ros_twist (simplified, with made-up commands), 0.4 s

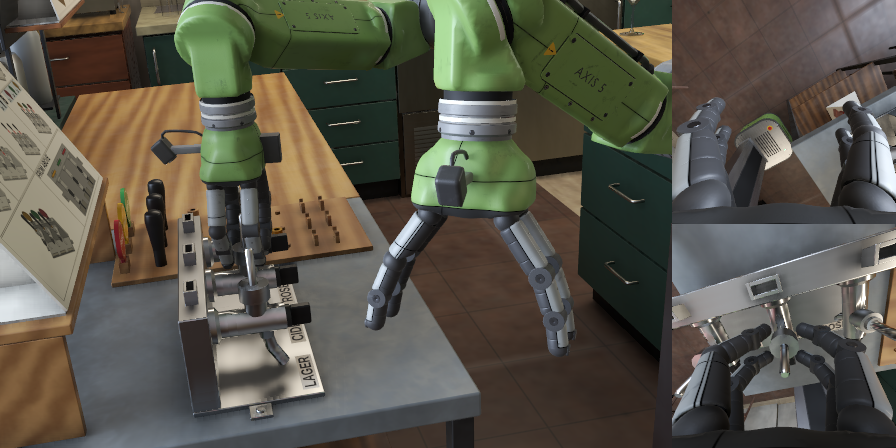R 587 43 122, 0 0 -100, -23 -97 0, 27, tips 18 -21 147, 18 21 146, -18 21 147, -18 -21 147. L 422 360 168, 11 16 -98, 84 -54 0, 126, tips 18 74 147, 18 -74 147, -18 -74 147, -18 74 147. Base. Camera 607 924 501, -13 -92 -38, -98 17 -7

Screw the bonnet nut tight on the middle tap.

right_twist: {linear: {x: 0.000, y: -0.001, z: -0.001}, angular: {x: 0.00, y: 0.01, z: 1.91}}
right_gripper: {position: 0.016}
right_thumb: {thumb_x: 0.000, thumb_y: 0.013, thumb_z: 0.000}
right_index: {index_x: 0.000, index_y: -0.011, index_z: -0.002}
right_middle: {middle_x: 0.000, middle_y: -0.016, middle_z: -0.001}
right_ring: {ring_x: 0.000, ring_y: 0.012, ring_z: -0.001}
left_twist: {linear: {x: 0.000, y: 0.000, z: 0.000}, angular: {x: 0.00, y: 0.00, z: 0.00}}
left_gripper: {position: 0.126}
left_thumb: {thumb_x: 0.000, thumb_y: 0.000, thumb_z: 0.000}
left_index: {index_x: 0.000, index_y: 0.000, index_z: 0.000}
left_middle: {middle_x: 0.000, middle_y: 0.000, middle_z: 0.000}
left_ring: {ring_x: 0.000, ring_y: 0.000, ring_z: 0.000}
cmd_vel: {linear: {x: 0.000, y: 0.000}, angular: {z: 0.000}}
